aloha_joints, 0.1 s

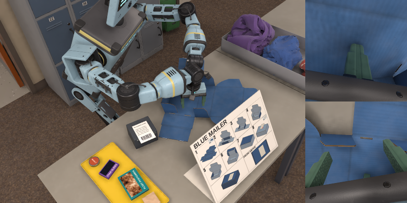R joints 124 30 -94 84 -85 89 -64, 576 -162 106, -1 1 -100, -89 -45 1, 89. L joints 126 12 -114 85 -67 55 -110, 506 -26 16, -10 -29 -95, 13 -95 27, 0. Torso joints 367. Base. Camera 881 -1135 1188, -33 61 -72, 92 39 -9
[2.206, 0.207, -1.988, 1.481, -1.178, 0.964, -1.917, 0.00, 2.167, 0.526, -1.635, 1.461, -1.487, 1.551, -1.109, 0.81, 0.367, 0.000, 0.000, 0.000]

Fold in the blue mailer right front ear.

[2.192, 0.201, -1.995, 1.468, -1.181, 0.962, -1.925, 0.00, 2.160, 0.474, -1.634, 1.352, -1.489, 1.549, -0.939, 0.98, 0.366, 0.000, 0.000, 0.000]
